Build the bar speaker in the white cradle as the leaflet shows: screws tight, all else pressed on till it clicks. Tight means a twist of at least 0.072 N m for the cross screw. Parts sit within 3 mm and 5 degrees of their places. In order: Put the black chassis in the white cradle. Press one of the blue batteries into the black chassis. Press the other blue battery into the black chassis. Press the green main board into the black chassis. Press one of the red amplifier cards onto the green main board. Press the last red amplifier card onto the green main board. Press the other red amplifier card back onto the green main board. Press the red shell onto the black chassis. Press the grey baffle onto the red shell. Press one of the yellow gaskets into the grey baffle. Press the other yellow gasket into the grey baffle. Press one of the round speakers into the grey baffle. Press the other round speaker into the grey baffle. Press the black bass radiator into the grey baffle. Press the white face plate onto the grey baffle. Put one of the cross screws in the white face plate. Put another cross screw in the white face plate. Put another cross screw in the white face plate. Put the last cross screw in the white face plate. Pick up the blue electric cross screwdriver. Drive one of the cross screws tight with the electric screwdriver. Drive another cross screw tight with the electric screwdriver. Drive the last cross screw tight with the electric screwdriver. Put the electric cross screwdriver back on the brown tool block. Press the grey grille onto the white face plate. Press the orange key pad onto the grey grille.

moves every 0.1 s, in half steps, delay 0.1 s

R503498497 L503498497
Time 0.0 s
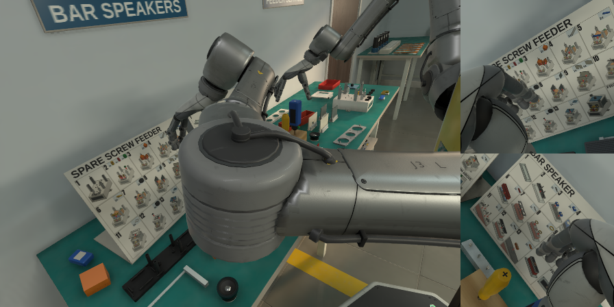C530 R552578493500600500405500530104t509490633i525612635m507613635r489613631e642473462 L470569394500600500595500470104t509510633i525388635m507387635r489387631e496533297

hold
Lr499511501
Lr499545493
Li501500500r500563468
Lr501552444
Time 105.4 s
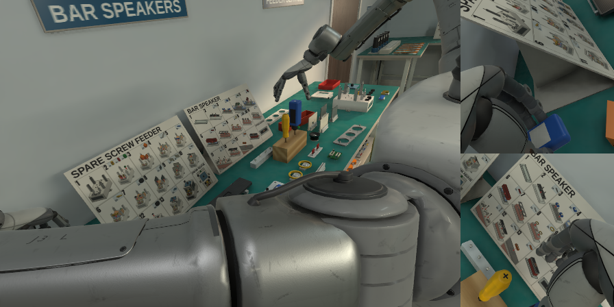C530 R552577493500600500405500530104t509490633i525612635m507613635r489613631e626483430 L375611352501600502470502404030t515473634i525427635m507427635r489453560e424532272

L560484441500480500500t502467488e527460412
L572486449498478499500t502467488
L575486454498476499500t502467488
L579490468500474500500t502467488
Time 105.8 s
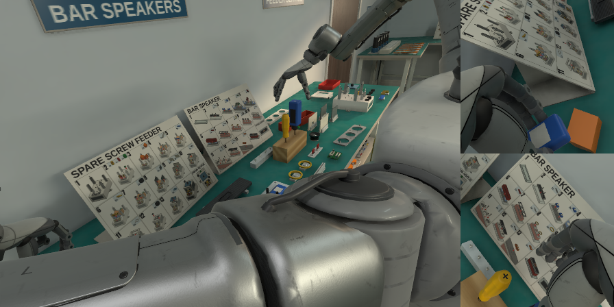C530 R552577493500600500405500530104t509490633i525612635m507613635r489613631e626483430 L389609341500600501487501401030t515473634i525427635m507427635r489453560e432523252

L581492483501474498500t502467488
L581494502501472498500t502467488
L579496519501470498500t502467488
L579496535501468498500t502467488
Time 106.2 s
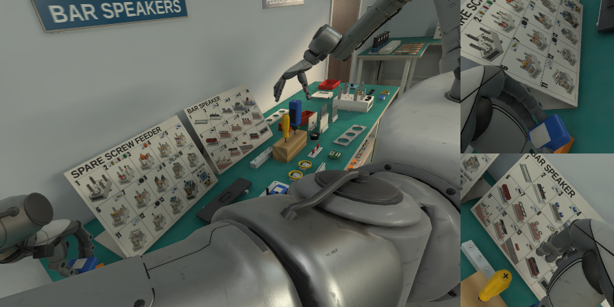C530 R552577493500600500405500530104t509490633i525612635m507613635r489613631e625483430 L406608341500600501508501400030t515473634i525427635m507427635r489453560e438520242

L577498543501470498500t502467488
L574498546501472498500t502467488
L570498545503472500500t502467488
L561498543502472501500t502467488
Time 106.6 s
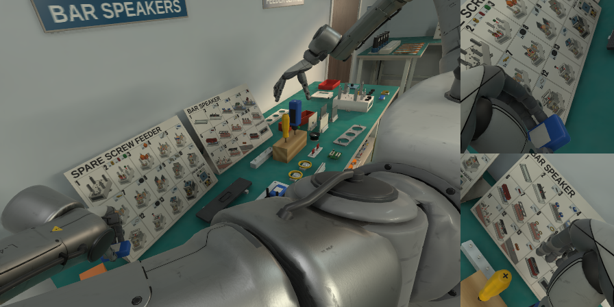C530 R552577493500600500405500530104t509490633i525612635m507613635r489613631e625483430 L424608352500600501532501405029t515473634i525427635m507427635r489453560e436523244

L556498539502476501500t502467488e478514540
L550498534503480500500t502467488e478510540
L544498528501482498500t502467488
L535498520500484500500t502467488
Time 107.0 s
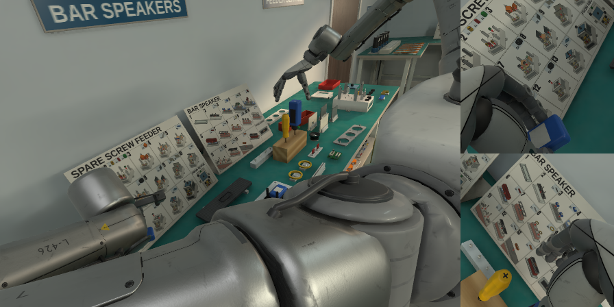C530 R552577493500600500405500530104t509490633i525612635m507613635r489613631e625483430 L433608358500600502545502411029t515473634i525427635m507427635r489453560e431526252

L530498518500488500500t502467488
L522498514500492500500t502467488
L516498509500494500500t502467488
L510498504t502467488
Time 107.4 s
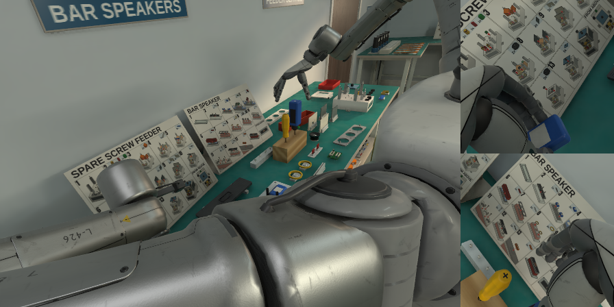C530 R552578493500600500405500530104t509490633i525612635m507613635r489613631e626483430 L437608361500600502551502414029t515473634i525427635m507427635r489453560e429528257

Lt502467488
Lt502467488
Lt501467488
Lt501467488
Lt501467488
Lt501467488
R500498497 Lt501467488 B500499500
Lt501467488 B499498501
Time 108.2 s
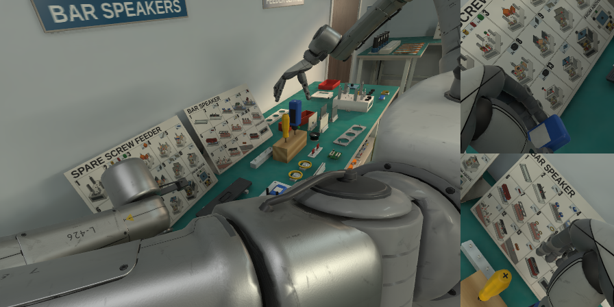C530 R552577493500600500405500530104t509490633i525612635m507613635r489613631e626483430 L438608362500600502552502414029t515473634i525427635m507427635r489453560e429528258

R500498497e500506503 Lt501467488 B499497502
R500498494e500506503 Lt501467488 B499496502
R498498493500502500500e499504502 Lt501467488 B498495502
R495498493 Lt501467488 B498494502
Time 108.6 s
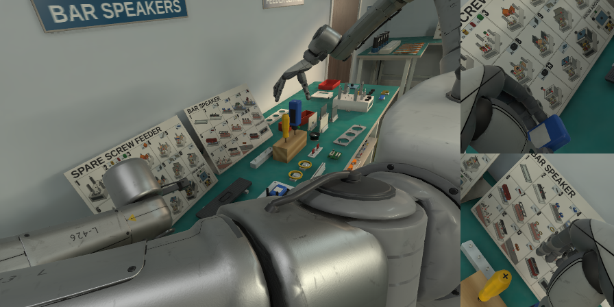C530 R552577493500600500405500530104t509490633i525612635m507613635r489613631e627484431 L439608362500600502552502415029t515473634i525427635m507427635r489453560e431528257

R497498492 Lt501467488 B498493503
R495498493 Lt501467488 B498492504
R495498493500502500500 Lt501467488 B497491504
R494498492 Lt501467488 B497490504
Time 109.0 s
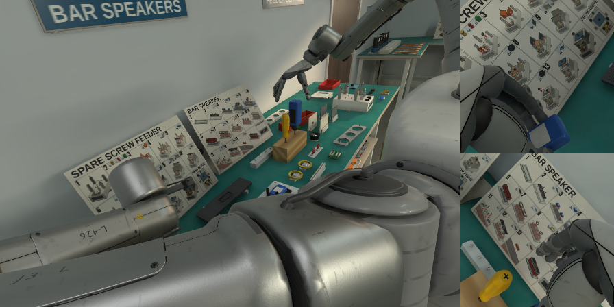C530 R551577493501600500405501530104t509490633i525612635m507613635r489613631e628483433 L441608362500600502553502415029t515473634i525427635m507427635r489453560e434528257

R494498489500502500500e499504504 Lt501467488 B496489505
R494498489 Lt501467488 B496488505
R494498489502502501500 Lt501467488 B496488505
R491498489 Lt501467488 B496487506
